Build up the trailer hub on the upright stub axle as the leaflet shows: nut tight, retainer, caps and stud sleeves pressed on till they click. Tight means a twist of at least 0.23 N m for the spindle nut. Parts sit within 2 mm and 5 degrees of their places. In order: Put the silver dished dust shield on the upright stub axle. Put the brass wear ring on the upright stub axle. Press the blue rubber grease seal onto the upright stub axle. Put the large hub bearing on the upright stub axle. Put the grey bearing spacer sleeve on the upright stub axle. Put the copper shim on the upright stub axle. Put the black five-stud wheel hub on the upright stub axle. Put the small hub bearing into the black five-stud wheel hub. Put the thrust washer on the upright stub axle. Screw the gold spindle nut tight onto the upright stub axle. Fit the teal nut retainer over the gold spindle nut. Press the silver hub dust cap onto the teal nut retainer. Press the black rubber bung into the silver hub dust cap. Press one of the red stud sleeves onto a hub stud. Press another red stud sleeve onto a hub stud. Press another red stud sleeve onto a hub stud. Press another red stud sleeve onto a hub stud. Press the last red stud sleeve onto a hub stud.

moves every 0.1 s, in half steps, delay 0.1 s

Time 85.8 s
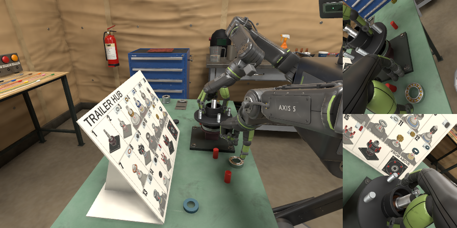C526 R538575409498600500401498513050t515514625i524578626m505579626r490542556l478541551e575510481 L552591374500600500512500401053t515487625i524419625m506419626r490460566l479461560e566519279

R502502500e498504498
R502488500500500500500
hold
hold
hold
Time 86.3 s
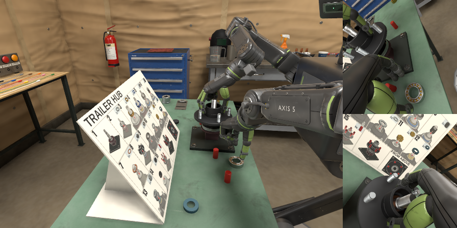C526 R538575409498600500401498513050t515514625i524578626m505578626r490542556l478541551e575510481 L552591374500600500512500401053t515487625i524419625m506419626r490460566l479461560e566520279

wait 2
Rt504540489i498481496m501481494r500501500 L502500500
R502498500t502520497i499491499m500490498 L504512502
Rt500499500i500501500m499500500r500499500 L504528502
R502494500t500498500i500503500m499502500r500499500 L504538500500502500500e485498513
Rt500496500i500504500m500504500 L502538500e485490517
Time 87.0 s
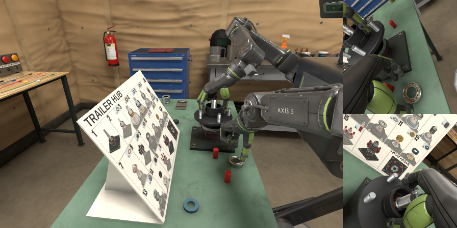C526 R538575409497600500401497513053t515511625i525579626m505579626r490542556l478541551e575510481 L552596374500600500512500401053t515487625i524419625m506419626r490460566l479461560e564520281

Rt500492499i500509499m501509499r500499502l500499501 L502532500e487494515
R504496504t501494499i499505499m501506499r500499504l500499503 L502522502e491500507
R504482502t501498500i499502500m501502500l501497504 L502510502e494502505
R504466502t500502500m501499500r500499506l501499505
R504452502
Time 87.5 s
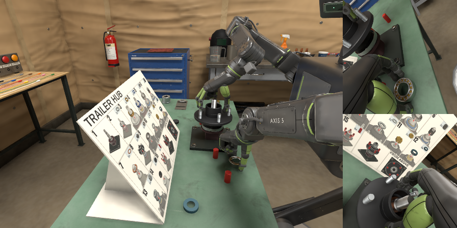C526 R537571409498600500401498513066t515505624i524586625m506586626r490541560l478539555e576508482 L552602374500600500511500401053t515487625i524419625m506419626r490460566l479461560e562519283

R504442502r500500504l500501503
R502446502t500501500r500500502l500500502
R502456500t500501500r500500502
R502474500l501500501
hold
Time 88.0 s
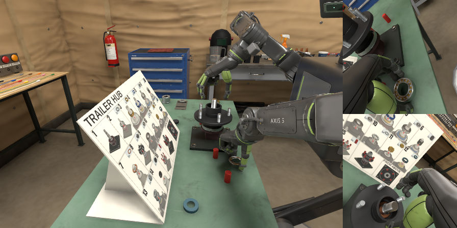C526 R538559409498600500401498513063t515508624i524586626m506586625r490540565l478539559e580504482 L552602374500600500511500401053t515487625i524419625m506419626r490460566l479461560e562519283

hold
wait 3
R502500502
hold
hold
hold
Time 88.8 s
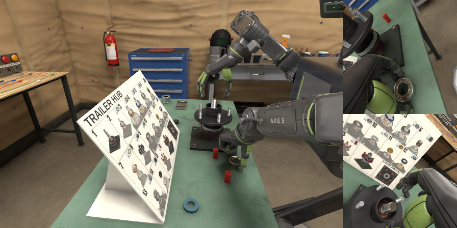C526 R538559409498600500401498513063t515508624i524586626m506586625r490540566l479539559e580504482 L552602374500600500511500401053t515487625i524419625m506419626r490460566l479461560e562519283

Ri500501500m500499500
Rt500496501i498506501m499487496
Rt500488501i495513500m499467479
Rt500483499i494516498m500462461
Rt501485498i494513497m501475457
Rt500491498i496507498m501491472
hold
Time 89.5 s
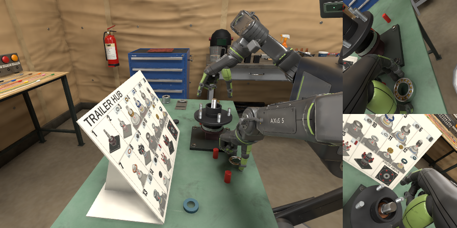C526 R538559409498600500401498513070t515490624i517604624m506544581r490540566l479539559e580504482 L552602374500600500511500401053t515487625i524419625m506419626r490460566l479461560e562519283

Rm500499496
hold
hold
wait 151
R494506523t500502501i500496501 Lt500498500i500502500m500503500
R482512548t500512501i500482498 Lt500495500i500505500m500505500
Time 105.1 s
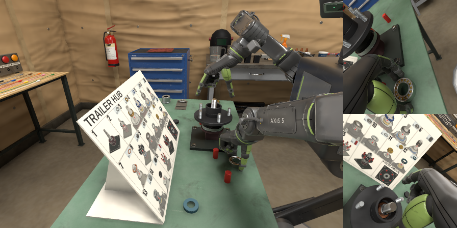C526 R537559410498600500401498513072t515487623i515605624m506543574r490540566l479539559e580505484 L552602374500600500511500401053t515487625i524419625m506419626r490460566l479461560e562519283

R472516571i500482497e523530556 Li500505500m500505500
R466520585t500513501i500485490e532536563 Lt500495500i500505500m500505500
R464524592i501489485e534544565 Lt500496500i500505500m500505500
R464526590t500504497i500496492e533546559 Lt500501500i500501500m500506500
R466530585498502500500t500506493i500497493e533542549 Lt500496499i500502499m500501499r500500499
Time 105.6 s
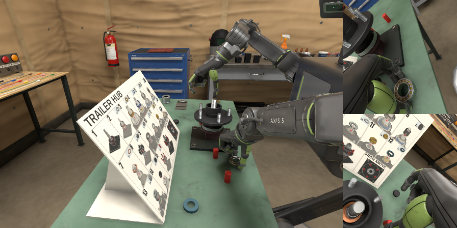C526 R528565431498600500401498513043t515503625i516579611m506543574r490540566l479539559e588516500 L552602374500600500511500401042t515483625i524425626m506426626r490460566l479461560e562519283

R467532579498508500500t501511485 L502496500t501491498i499503499m500502498r500500497l500500498
R472532571496520502500t501511491i500498499 L502480500t501486498i499505499m500503498
R477532562494532503500t500503502i501495499m500500498r500500498l500500499 L502460500t501489499m500505499r500500497l501500497
R481532556494536505500t499498500i500500499m500501500r500500501l500500501 L498438502t501489498i500507499m500506499r500500497
R481534554496536504500t499500494i500501499r500500501l500500501 L490420503r500500497l501499498
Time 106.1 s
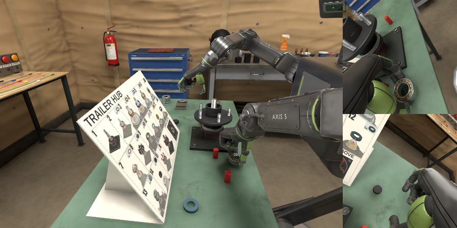C526 R520574451497600496405498531030t516514617i516576608m506543573r490540565l479539559e593524508 L552597374500600500511500401041t515481624i524425625m506426625r490460563l479460557e565517281

R481536554494536503500t499503494i500500499m500500501r500500501l500499500 L477408508r500500497l500500498
R481538554494536503500t500500495i500501500l500499500 L467404513
R481538556494534503500t500499500i500499500l501500500 L459404518r500500497l500500498
R483536554494534503500t500502500i500497500m500500498r500500498l500501499 L454408520
R483536554494536503500t500500501i500500501m500500499r500500499l500501500 L453416518500498500500r500499498l500499498
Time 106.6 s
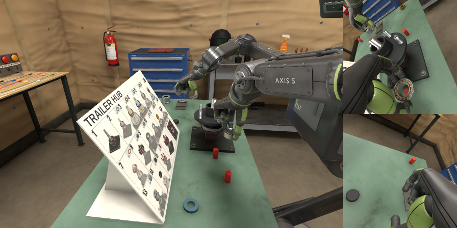C526 R514585466493599492420499560031t515514610i516577607m506544574r490540566l479539559e593530510 L544572377500600500511500401040t515482624i524426625m506426625r490460559l479460554e567511283

R483536552496534502500t501501497i500502501m500500501r500500501 L457426516
R486532543496530502500m500500501r500500501l500500501e494508499 L469442513
R489524535496524502500 L479460508r499499499l500499498
R494510519498514502500t500500499 L490478503
hold
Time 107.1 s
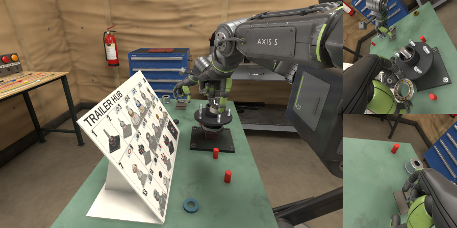C526 R509594479488599490440501580030t516516607i516578608m506544574r490540566l478539560e591533509 L534556381500600500512500401040t515482624i524426625m506426625r490459557l478459552e566508288

Lr500498499
L502498498
hold
hold
R500496498
hold
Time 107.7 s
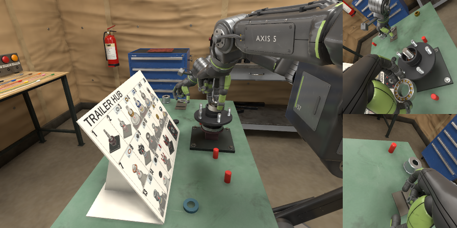C526 R509594479488599490440501580030t516516607i516578608m506544574r490540566l478539560e591533509 L534556381500600500512500401040t515482624i524426625m506426625r490457556l478458551e566507288

R502496498
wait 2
B500499500
B500491500
B500478500
B500464500
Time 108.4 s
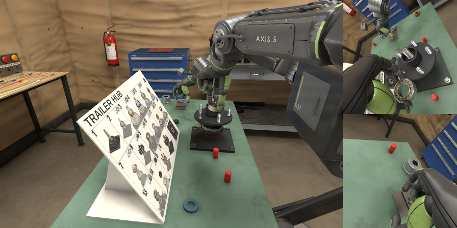C526 R509593480488599491440500580030t516516607i516578608m506544574r490540566l478539560e592533514 L534556382500600500512500401040t515482624i524426625m506426625r490457556l478458551e566508293

B500455500
B500451500
B500455500
B500465500
B500479500
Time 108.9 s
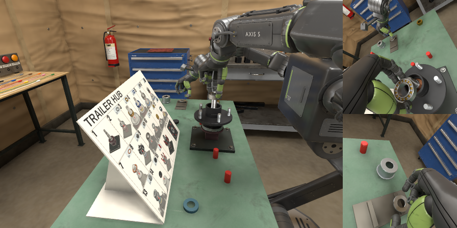C526 R513594506488599490440501580030t516516607i516578608m506544574r490540566l478539560e595533537 L538556409500600499512499401040t515482624i524426625m506426625r490457556l478458551e570508316

hold
hold
hold
hold
hold
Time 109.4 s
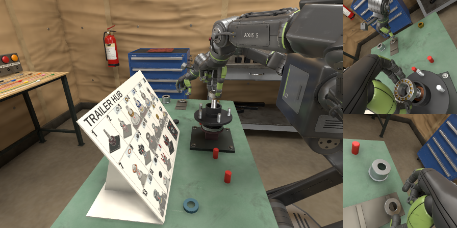C526 R513593507488599491440500580030t516516607i516578608m506544574r490540566l478539560e596533539 L538556410500600500512500401040t515482624i524426625m506426625r490457556l478458551e570508318

L503496506500500500500
hold
L502498496
hold
hold
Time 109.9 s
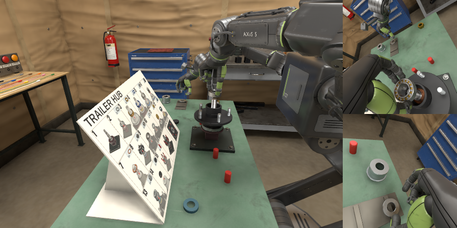C526 R513593508488599490440501580030t516516607i516578608m506544574r490540566l478539560e596533539 L539556411500600500512500401040t515482624i524426625m506426625r490457556l478458551e570508318

L500508498508500497500
L500520498514500495500
L500524496
L500522498
L502524500
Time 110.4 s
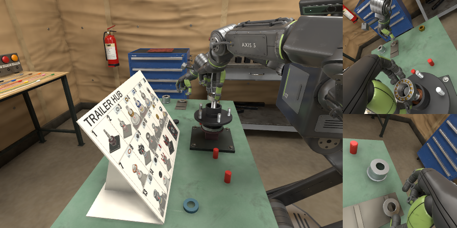C526 R513593508488599490440501580030t516516607i516578608m506544574r490540566l478539560e596533539 L538560411502600506512506401040t515482624i524426625m506426625r490457556l478458551e569512315

L502524500
L502514498
hold
hold
hold
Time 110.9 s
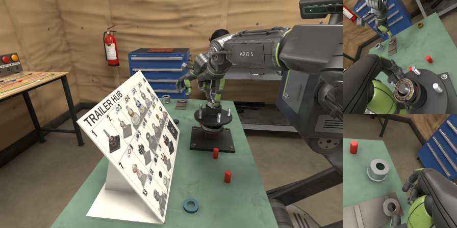C526 R513593508488599490440501580030t516516607i516578608m506544574r490540566l478539560e596533539 L538565411502600506512506401040t515482624i524426625m506426625r490457556l478458551e569513315

L502500500
L502502502
L502504502
L502506500
L502506498
L502506498
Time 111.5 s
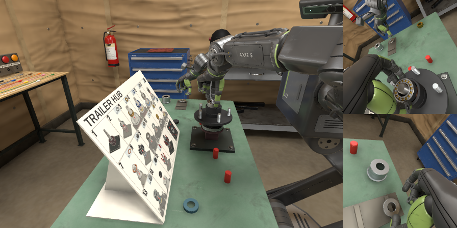C526 R513593508488599490440501580030t516516607i516578608m506544574r490540566l478539560e596533539 L538566411502600506512506401040t515482624i524426625m506426625r490457556l478458551e568513315

L502498500
hold
hold
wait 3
Lt500491499i499505499m500504499
Lt500497500i499502500m500501500
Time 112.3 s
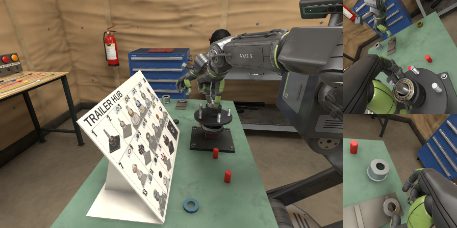C526 R513593508488599490440501580030t516516607i516578608m506544574r490540566l478539560e596533539 L538566411502600506512506401040t515482624i525426625m506427625r490457556l478458551e568513315

Lt500501500i500499500m500499500
Lt500503500i500497500m500497500
Li500496500m500496500
Lm500496500
Lr500500503l500501501
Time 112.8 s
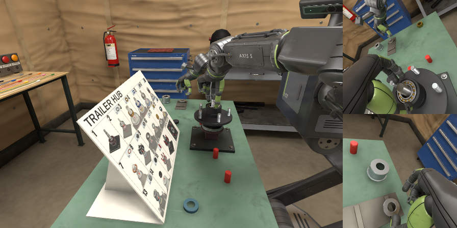C526 R513593508488599490440501580030t516516607i516578608m506544574r490540566l478539560e596533539 L538566411502600506512506401047t515485624i524423625m506423625r490457556l478458551e568513315

Lr500501504l501502505
L502496498r500502507l500502504
L502478498l501502504
L502460500r500500503l500501505
L504468500r500500502
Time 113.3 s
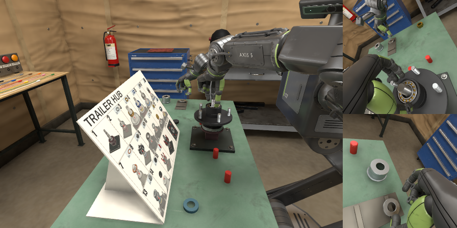C526 R513593508488599490440501580030t516516607i516578608m506544574r490540566l478539560e596533539 L538563411502600506512506401049t515485624i524422625m506421625r490459563l479461556e569512315

Lr500500502
hold
Lr500501501
Lt500495500i499505500m500505500r500501501
L502502500t500488500i499512500m500512500
L502506500498500502500t500488500i500512500m500512500
